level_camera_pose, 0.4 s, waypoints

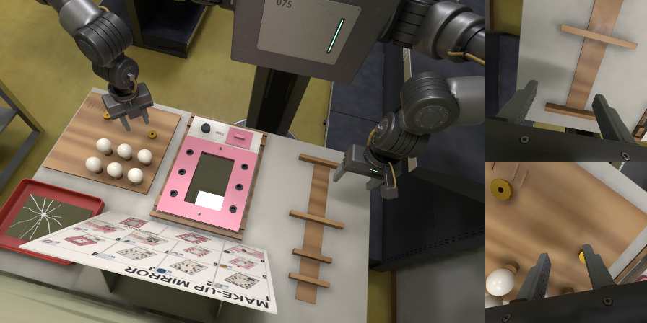R -233 706 489, 0 100 0, 86 0 50, 44. L 343 635 302, 0 100 0, -97 0 23, 74. Base. Camera 767, 9 88 47, 100 -10 0
R442676372500600500586500550044 L586659325500600500403500523074 B500500500

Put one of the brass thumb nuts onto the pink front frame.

R447679371500600500560500580047
